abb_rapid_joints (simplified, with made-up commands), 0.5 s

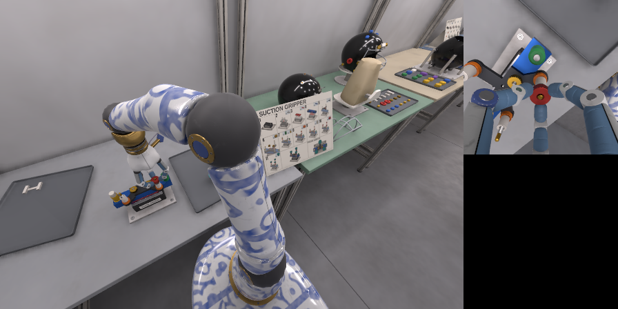R joints -11 13 14 101 -3 66 -164, 446 169 161, 0 1 -100, -98 -17 0, 23, tips 0 -19 145, 16 10 146, -17 10 145. Torso joints 513. Base. Head -30 47. Camera 9 111 657, 59 -34 -73, -50 -87 0
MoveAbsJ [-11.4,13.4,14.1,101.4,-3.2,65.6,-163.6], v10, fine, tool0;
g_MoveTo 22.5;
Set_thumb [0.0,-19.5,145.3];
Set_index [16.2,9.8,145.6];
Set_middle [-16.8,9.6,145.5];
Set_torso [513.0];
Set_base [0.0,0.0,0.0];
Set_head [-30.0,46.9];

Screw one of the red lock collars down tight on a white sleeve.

MoveAbsJ [-11.4,13.5,14.1,102.0,-3.2,64.8,-163.6], v10, fine, tool0;
g_MoveTo 7.9;
Set_thumb [0.0,-13.5,143.3];
Set_index [7.8,5.5,141.7];
Set_middle [-7.4,4.1,140.7];
